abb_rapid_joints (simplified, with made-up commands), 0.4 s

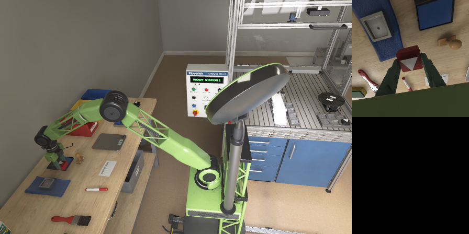R joints -7 40 79 0 62 8, 955 110 222, 0 0 -100, -2 -100 0, 49. Torso joints 558. Base. Camera 64 953 1296, 14 -78 -62, -99 -13 -6
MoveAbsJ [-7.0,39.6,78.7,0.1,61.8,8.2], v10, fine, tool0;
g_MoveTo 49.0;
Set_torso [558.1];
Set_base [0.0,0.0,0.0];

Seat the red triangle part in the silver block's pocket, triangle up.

MoveAbsJ [-10.0,46.7,65.7,0.2,67.5,11.3], v300, fine, tool0;
g_MoveTo 37.7;
Set_base [0.0,0.1,0.0];
